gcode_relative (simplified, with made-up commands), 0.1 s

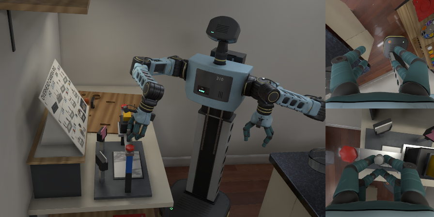R 615 -165 256, 23 -24 -94, -72 -70 0, 10, tips 18 -13 130, 19 13 130, -19 5 130, -19 -5 130. L 361 301 280, 0 0 -100, 0 -100 0, 60, tips 19 38 131, 19 -38 131, -19 -37 131, -19 38 131. Base. Camera 1579 399 978, -81 -37 -46, -45 89 9

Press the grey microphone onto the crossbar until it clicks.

T1 G91 G1 X-0.1 Y-0.4 Z-0.8 A0.0 B0.0 C0.0 S0.5
T2 G91 G1 X0.0 Y0.0 Z0.0 A0.0 B0.0 C0.0 S60.3
